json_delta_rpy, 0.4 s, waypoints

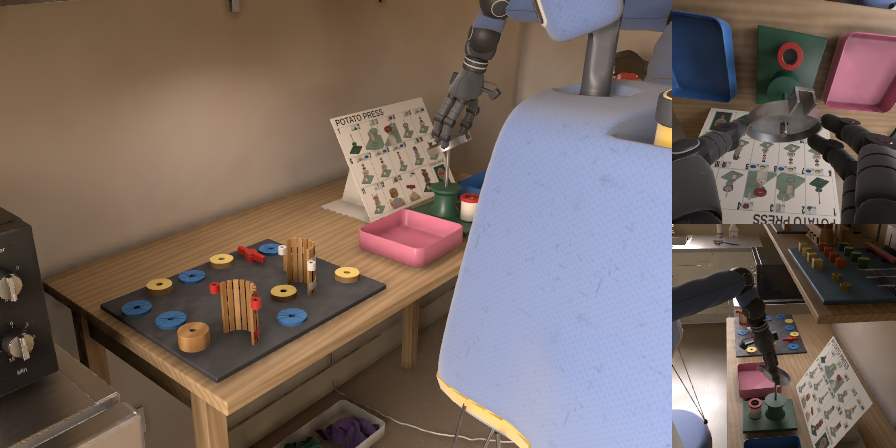R 661 -475 237, 26 4 -96, -16 99 0, 88, tips 0 -60 177, 15 57 178, -15 44 178. Base. Camera -376 844 645, 70 -61 -37, -66 -75 0

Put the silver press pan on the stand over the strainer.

{"arm": {"position": {"x": -0.2, "y": 1.2, "z": -18.2}, "grip": 0.46, "thumb": {"thumb_x": 0.0, "thumb_y": 21.9, "thumb_z": -1.0}, "index": {"index_x": 0.0, "index_y": -26.6, "index_z": -2.5}, "middle": {"middle_x": 0.0, "middle_y": -6.9, "middle_z": -1.0}}}
